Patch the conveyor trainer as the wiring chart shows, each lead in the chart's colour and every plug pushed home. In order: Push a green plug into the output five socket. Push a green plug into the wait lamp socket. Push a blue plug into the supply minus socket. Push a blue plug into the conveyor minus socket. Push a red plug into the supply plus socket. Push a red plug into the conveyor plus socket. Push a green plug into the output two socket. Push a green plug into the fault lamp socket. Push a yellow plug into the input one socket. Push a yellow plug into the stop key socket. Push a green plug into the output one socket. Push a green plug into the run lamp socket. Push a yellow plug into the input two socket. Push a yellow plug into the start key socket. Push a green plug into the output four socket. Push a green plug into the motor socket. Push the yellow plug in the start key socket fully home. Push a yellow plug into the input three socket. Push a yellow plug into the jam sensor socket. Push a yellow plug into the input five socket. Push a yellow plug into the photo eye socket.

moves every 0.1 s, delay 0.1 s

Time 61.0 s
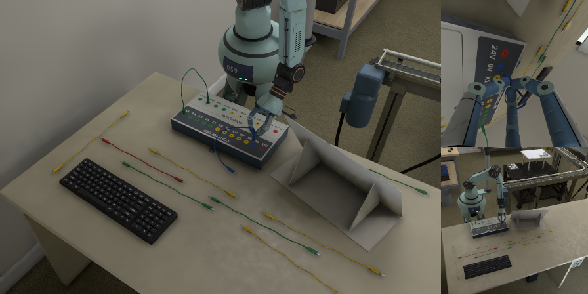C546 R530760518452574453447433448007t500482647i509497641m494498641e550629560

R500503498
R500503499
R500504500
R500504501499500500500
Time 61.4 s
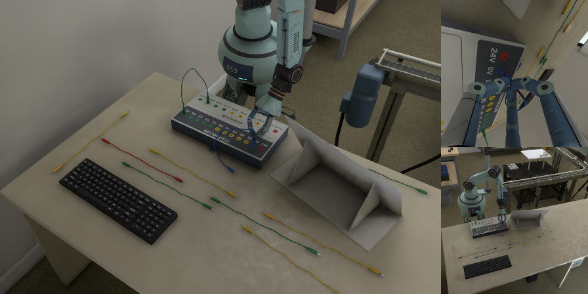C546 R530762517455576453444435448007t500482647i509497641m494498641e549630559

R500503501
R500503500
R500504500
R501504501
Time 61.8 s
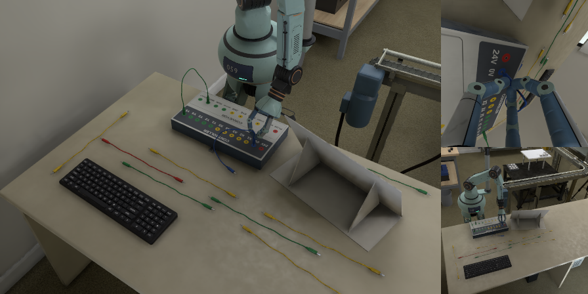C546 R530763517454575452445434449007t500482647i509497641m494498641e550631559

R501505501
R500505501
R500499500
R500497500
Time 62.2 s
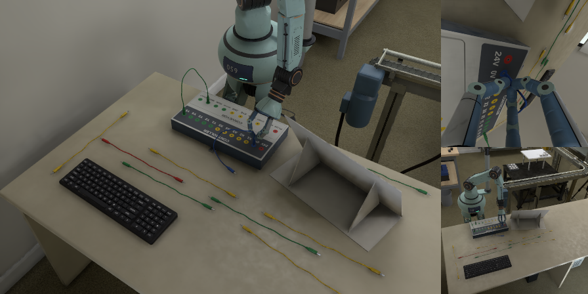C546 R530764518454575452444434449006t500482647i509498641m494498641e550632558

hold
Ri481498488
hold
R500499500
R500500500
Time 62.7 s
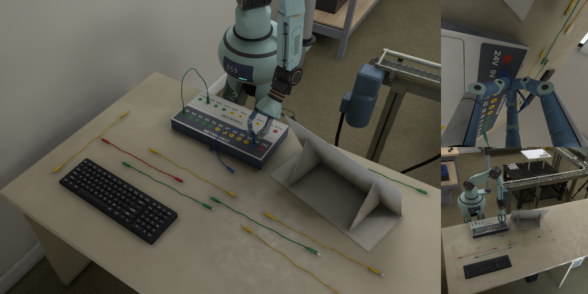C546 R530764518454575453444434449006t500482647i509498641m494498641e550632558

R500502500
R500504501
R500505501
R500506500
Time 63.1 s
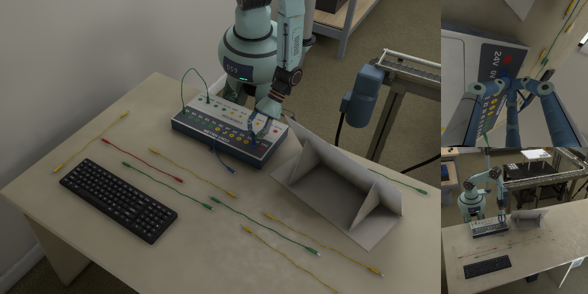C546 R530765518454575452444434449006t500483647i509498641m494498641e550633558

R500507500
R500508501
R500509501
R499509500
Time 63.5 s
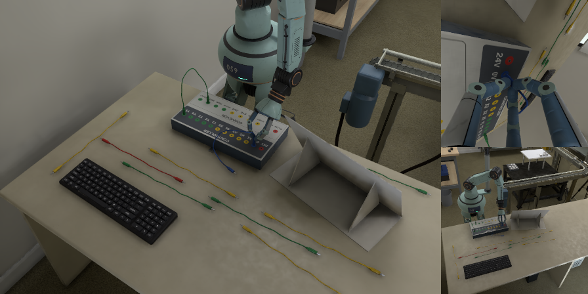C546 R530766518454575452444434449005t500483647i509500642m494500641e550633557

R499506500
hold
hold
R499503499i494502499m507500498
R499501499i507509506m490510507
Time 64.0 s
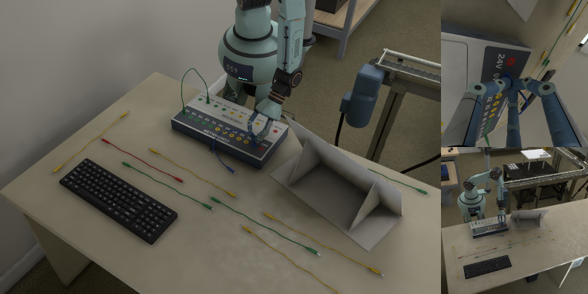C546 R530766518454575452445434449005t500483647i509500642m494500641e551634557

Ri508510507m489512507
R499500499i508511506m488512507
R500497500i503505502m495504502
R501495501i499500499m501498499
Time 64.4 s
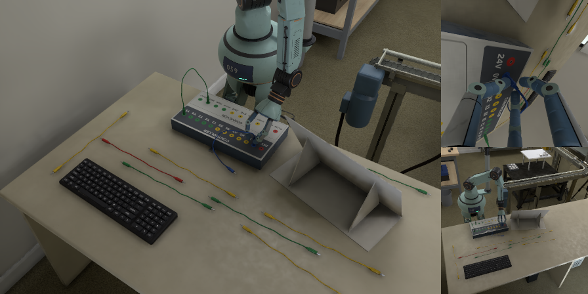C546 R530766518454575452444434449022t500483647i517511648m483512649e550634557

R503492503i498497498
R505488506i498497499
R508482509
R509477510500500499500m501499500
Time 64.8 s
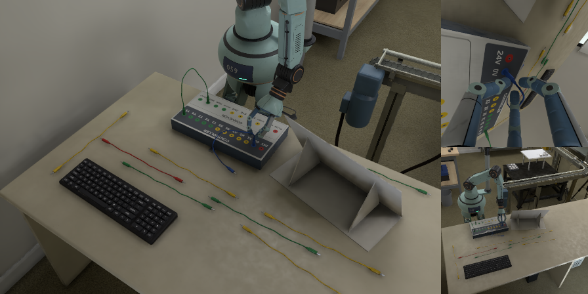C546 R532762520455575452444434449018t500483647i515508647m485509647e551631559

R504475506500502496500
R496476499499505492500
R487480493498510485500
R482484490499514480500
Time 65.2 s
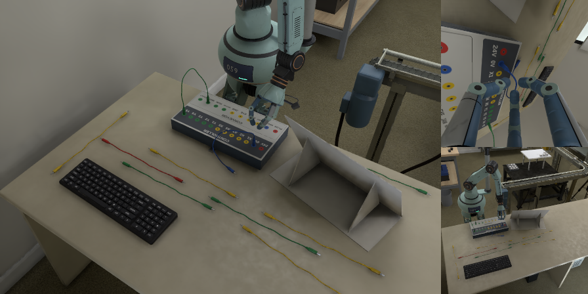C546 R532752521459579454436439453017t500484647i514508647m486508647e548620568

R479492490500515477500
R478500489501515477500
R478505490502515477500
R479507490503515477500
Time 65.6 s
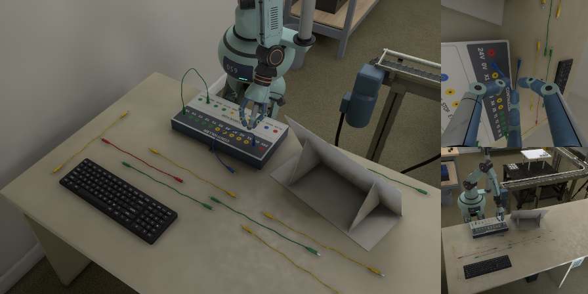C546 R524750517478589461411465470017t500484647i514508647m486508647e533614573

R480509491503514476500
R480509490503513476500
R480510491504513476500
R481510491504513475500
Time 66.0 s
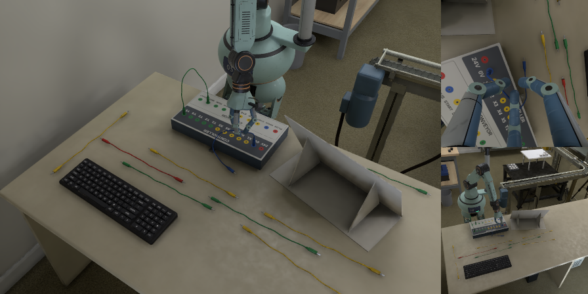C546 R516754513503595468401500489017t500484647i514508647m486508647e519616571

R480511491505512475500
R479512490505510475500
R478514491505509474500
R478516490505509474500
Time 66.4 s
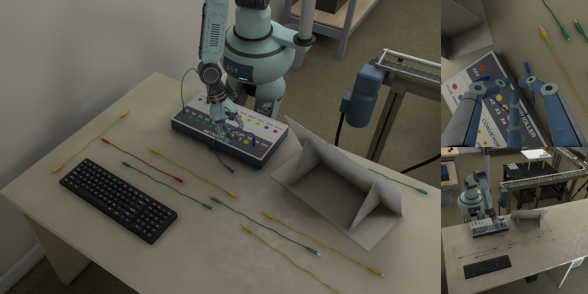C546 R506759509537589473409541509017t500484647i514508647m486508647e500629565

R476519490505507474500
R476523490505505474500
R480526492504503477500
R487528495503501483500
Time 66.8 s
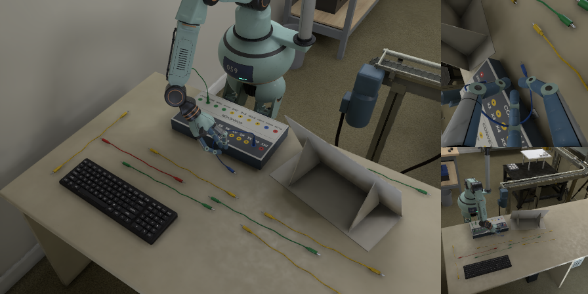C546 R498767505562574475428567520017t500484647i514508647m486508647e487645561

R494526498501501491500
R499519499
R500510500
R500504500500500500500
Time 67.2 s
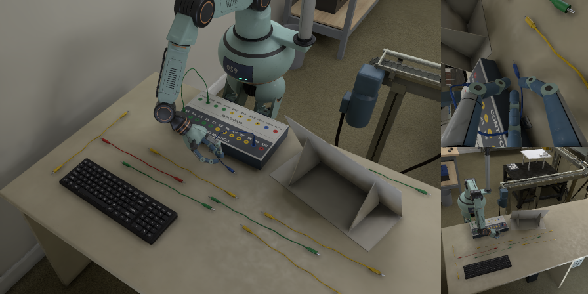C546 R496776504571567476437575522017t500484647i514508647m486508647e479662559

hold
hold
R505502499500501500500
R510506498500502501500
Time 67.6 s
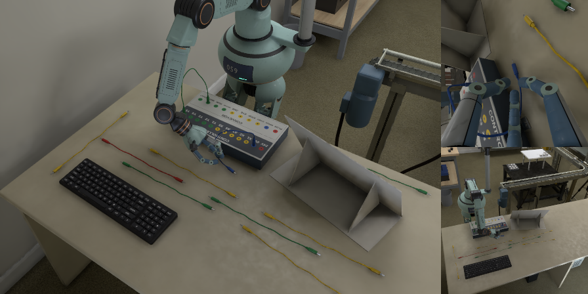C546 R496777504571567476437575522017t500484647i514508647m486508647e479663559

R514510497500503501500
R517511496500503500500
R515511496
R512510496
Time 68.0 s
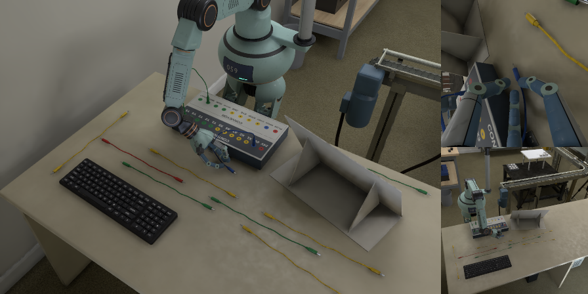C546 R503781503569567473438574524017t500484647i514508647m486508647e483665556

R507510497
R502510499
R500511500
R500511501
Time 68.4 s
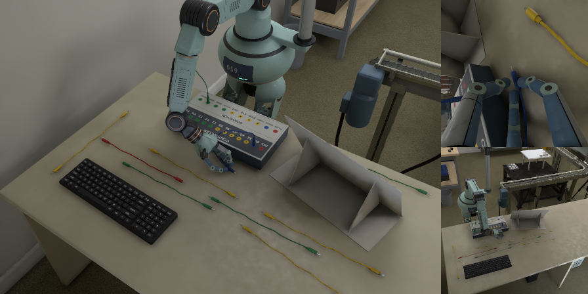C546 R505785502569567473438574524015t500484647i514506646m486506646e483668555

R501513501i501504501
R502513500i502506502m499506502
R503511499m498509503
Ri503512504m497512504
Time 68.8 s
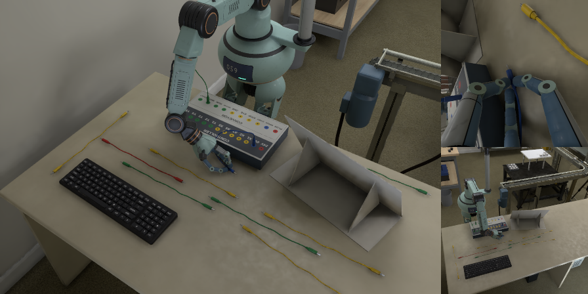C546 R504787502569567473438575524014t500483647i513497643m487497643e483670555

Rt500501500i503515505m497515505
Ri504516506m497516505
Ri485502496m514503497
Ri479498488m521499488
hold
Rm518500489
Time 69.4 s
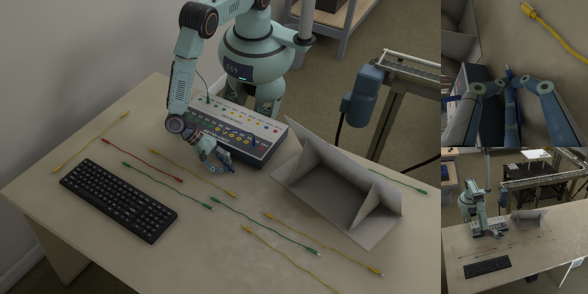C546 R504787502570566473438575524010t500482647i510496642m491495642e483671555

Rm517500490
Rm517500490
Rm518500489
hold
hold
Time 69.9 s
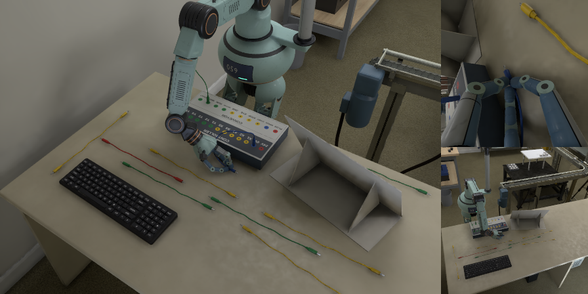C546 R504788502569567472438575524011t500481647i511495641m493494639e483671555

hold
R505492501500499501500
R508478502498497502500
R508467503492490504500
R508465504486483507500
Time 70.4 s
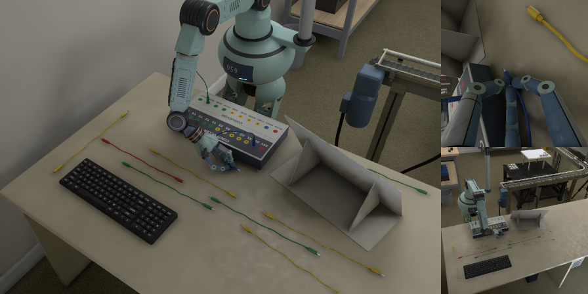C546 R506782502569567472435574519008t500482647i511497642m494496640e485662556

R510469503483480508500i481497489
R512474502483479508500
R514478501483478508500m516497489
R515481501483478507500
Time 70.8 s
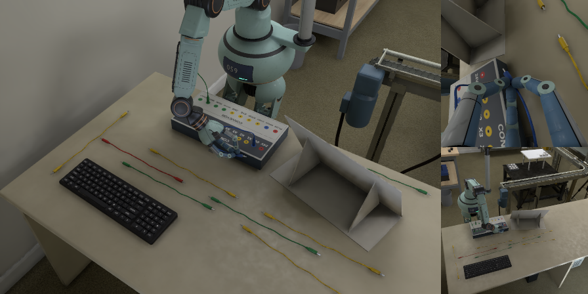C546 R510770504568569475427567485008t500482647i511497642m495496640e488652557

R515483501483479506500
R514484501483479506500
R515486501484479507500
R515487500483478507500
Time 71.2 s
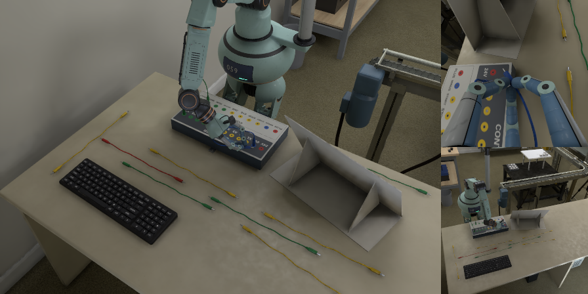C546 R516762504568570479432550447008t500482647i511497642m494496640e493645558

R515488500483478506500
R514489500484479505500
R515489500483478505500
R515489500483478506500
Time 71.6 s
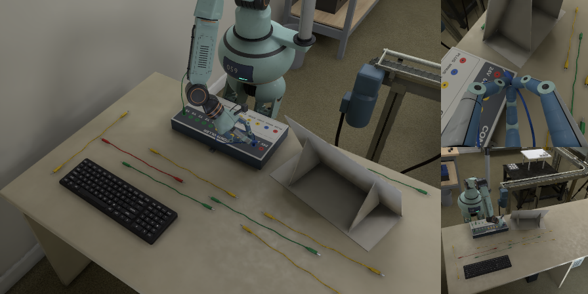C546 R523757505567572483450526417008t500482647i511497642m494496640e498639559

R515490500483478506500
R515490501483478505500
R514490502484478504500
R514490503484478504500
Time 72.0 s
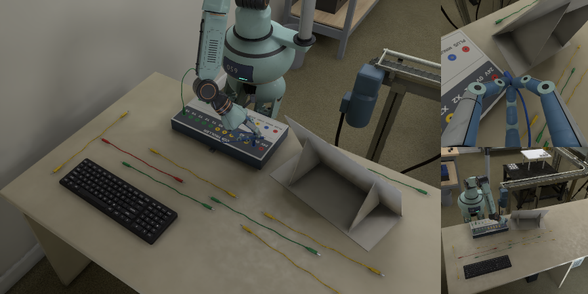C546 R529752505566574486480499402008t500482647i511497642m494496640e503635559

R514490504484478505500
R513491505484478504500
R513490507484477504500
R512491509484477504500
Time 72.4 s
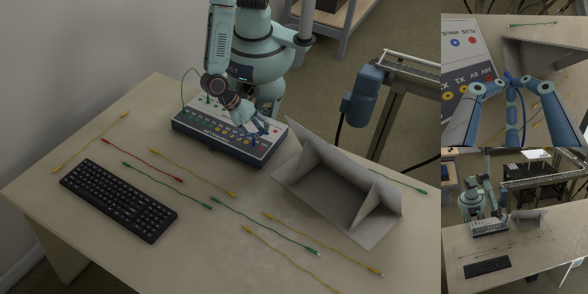C546 R536748507565576490518472406008t500482647i511497642m494496640e509629562

R512492511484477503500
R510493514485477503500
R508494517485477503500
R507495519485476503500
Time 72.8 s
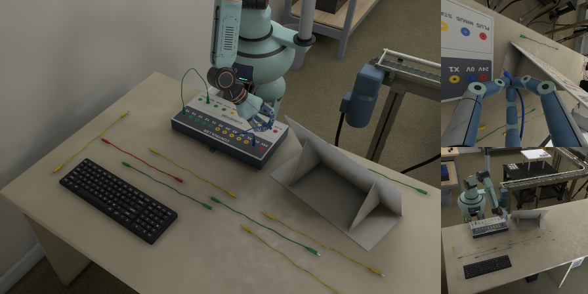C546 R540745511563577494546455423008t500482647i511497642m494496640e511626564

R505497520485476502500
R502499522486476502500
R500500524486476501500
R500501525486475501500
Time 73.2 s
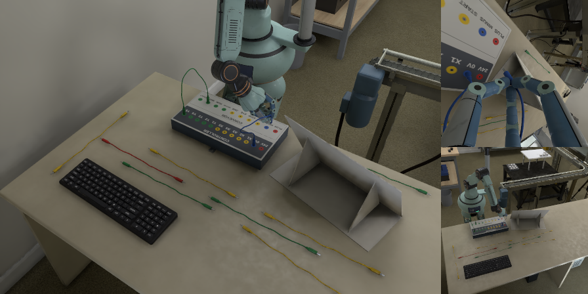C546 R542743520562579498570444456008t500482647i511497642m494496640e513622567

R499502527486475500500
R499504529486475500500
R499510530488475499500
R500517529490475498500
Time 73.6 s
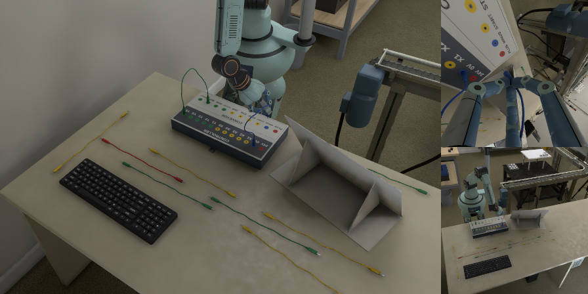C546 R542744532561579504579439497008t500482647i511497642m494496640e513619570

R501524519492478497500
R501528507494484498500
R502525500497491499500
R502519499
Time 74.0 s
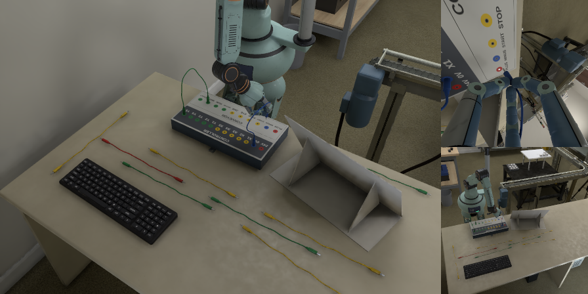C546 R542754541561578514573438530008t500482647i511497642m494496640e511625564

R501511499
hold
hold
hold
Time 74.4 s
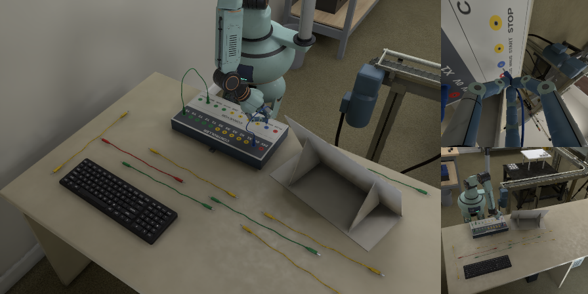C546 R543759540561578515572438532008t500482647i511497642m494496640e510630561

R500500500
R500502501500500499500
R500504501
R500505501500500498500
R500505501
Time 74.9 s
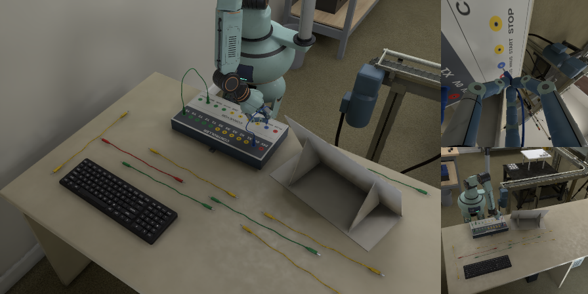C546 R543760541561577515571437532008t500482647i511497642m494496640e510630560

R500505500
R500504500
R500503500
R500503500
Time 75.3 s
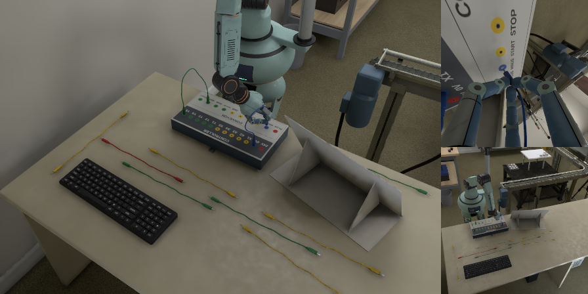C546 R543762541562577515570437532008t500482647i511497642m494496640e509633559

R500504500
R500504500
R499503500
R499504500
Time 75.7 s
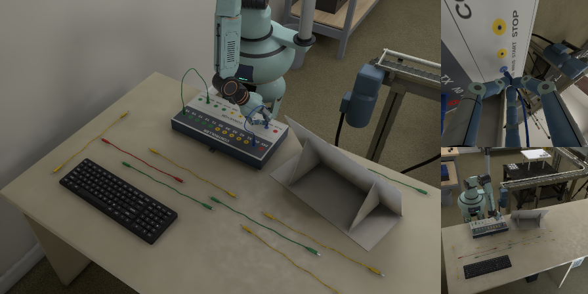C546 R543763541562577515570437532007t500482647i511497642m495497640e509634558

R499504499
R500500500
hold
hold
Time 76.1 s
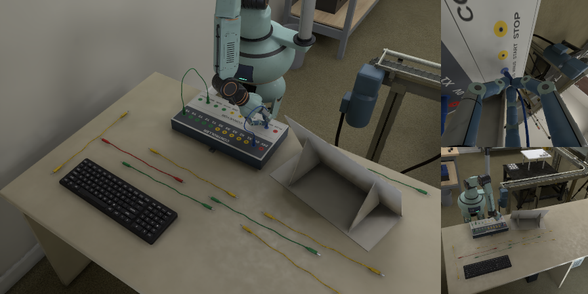C546 R543764541562577515570437532007t500482647i510497642m494497640e509634558

hold
hold
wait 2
R500501499
R500503499
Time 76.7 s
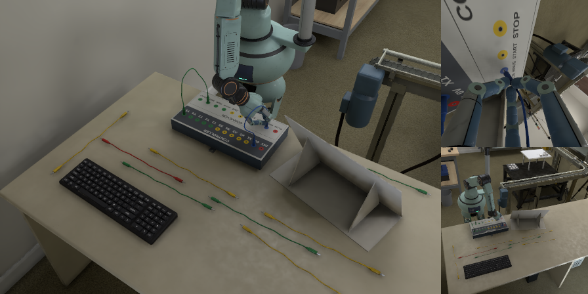C546 R543764541562577515570437532007t500482647i510497642m494497640e509634558

R500504499
R500505499501500500500
R500506499
R500507499
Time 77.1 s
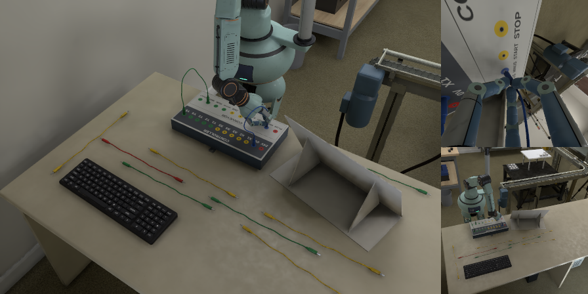C546 R543765541562577515570436532007t500483647i510498642m494497640e509635557

R500508499m517495488
R500509499i483494489
R500508499m518494487
hold
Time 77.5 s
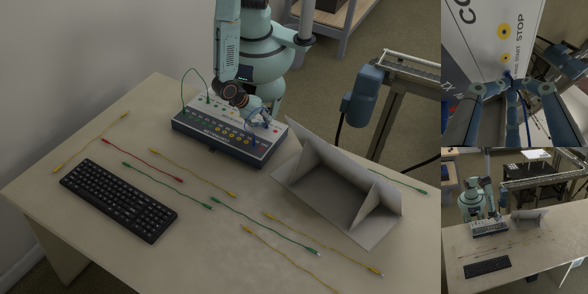C546 R542766541563576516570436532006t500484647i509500642m493499641e508637556

Rt500499500
hold
Rt500501500i491498496m510498495
R500503499t500501500i506508506m490510507
R501501499i507510506m488512508
R501500500i508511506m487513508
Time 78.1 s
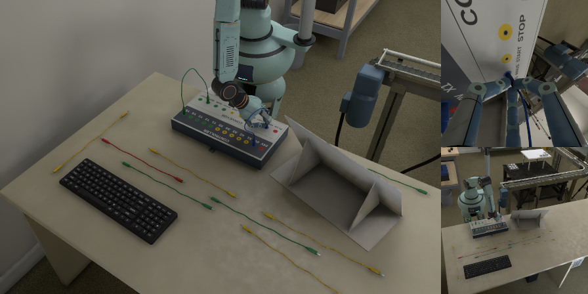C546 R542767540563576516570436532006t500484647i510502643m493500641e508637556

R501499501i504506503m495506503
R500497501i500500499m502500499
R499496500i498497498m504497498
R497493500499500500500i497497498
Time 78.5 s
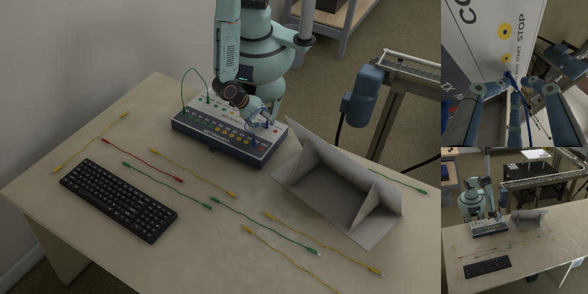C546 R542766540562577516570436532021t500484647i516510648m484511648e509636557

R494489499
R490483498
R486478496
R481477496
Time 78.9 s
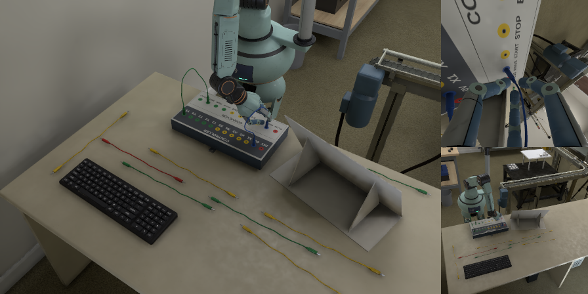C546 R540761540562577515570437532017t500484647i514508647m486509647e508632560

R477480498500501502500
R469478498499504505500
R459474498498506508500
R450475497498508512500
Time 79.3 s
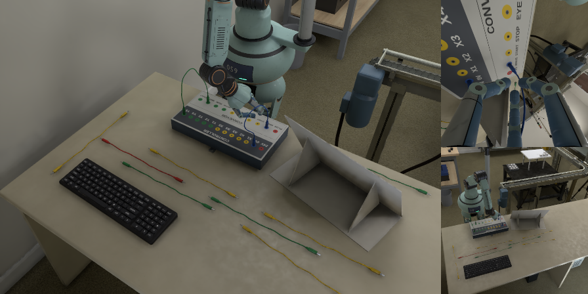C546 R529752539560579512574440531017t500484647i514508647m486509647e504625567

R448481497498509514500
R446487496498510515500
R446492497498511516500
R444496497498512518500
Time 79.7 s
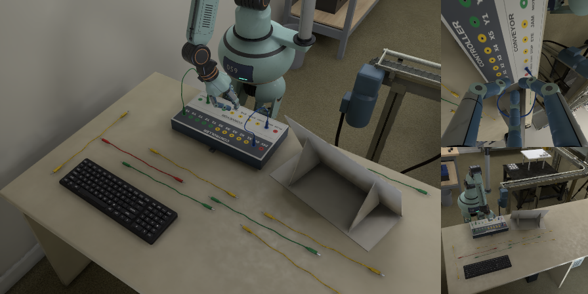C546 R507743537545589502587456522017t500484647i514508647m486509647e501616578

R444498496499513520500
R445500496500513520500
R446500496501513521500
R449500495502512520500
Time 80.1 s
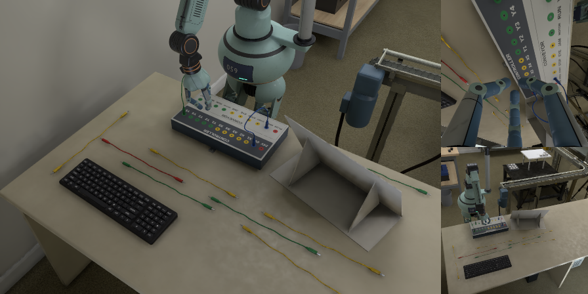C546 R482742536519598494598481504016t500484647i514508647m486509647e499613584

R453500495502512519500
R458501496503511517500
R460501496503510516500
R458501496504510516500
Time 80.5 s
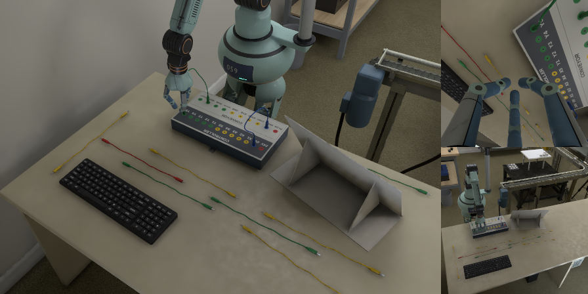C546 R460742535492600497599507487016t500484647i514508647m486509647e497614583

R457501495505510517500
R453503495506511518500
R448506494507512519500
R446512494507512519500
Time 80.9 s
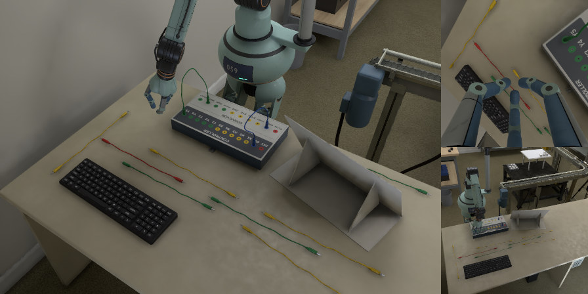C546 R441742533469595506591531473016t500484647i514508647m486509647e494620578

R448519494508511518500
R452528494508510517500
R457537494508509516500
R462545495508509514500
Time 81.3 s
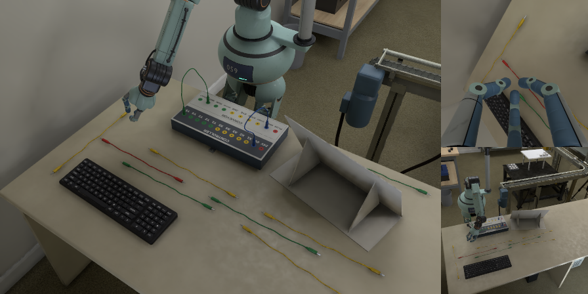C546 R415750531448581526572558463016t500484647i514508647m486509647e483644565

R468550496507508512500
R475547497506506510500
R480541498504504507500
R485530499502501504500
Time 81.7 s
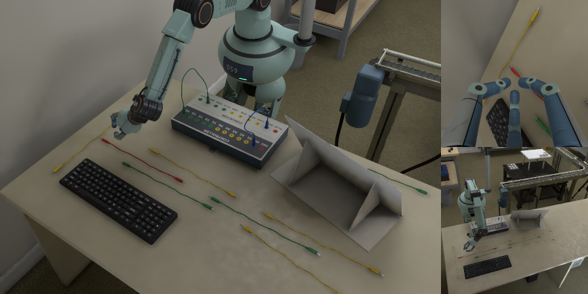C546 R402767530441570539559571462016t500484647i514508647m486509647e478667559

R489522500
R494514499
hold
hold
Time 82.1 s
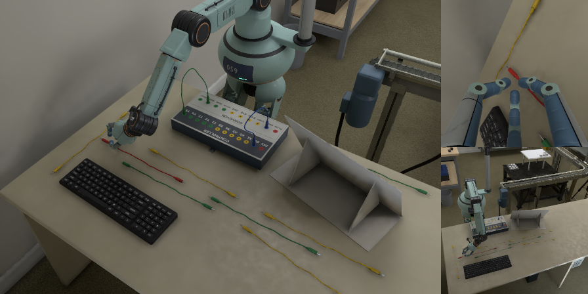C546 R397776530439568541556574463016t500484647i514508647m486509647e476680558

hold
R496503502500501501500
R491506504
R487510507500501501500
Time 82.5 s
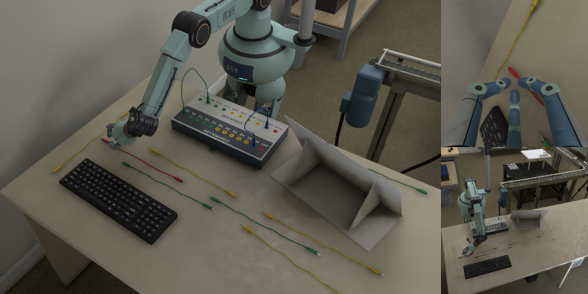C546 R396777530438567541556574463016t500484647i514508647m486509647e476681558

R485511508
R486512508500501500500
R489511506
R494510504
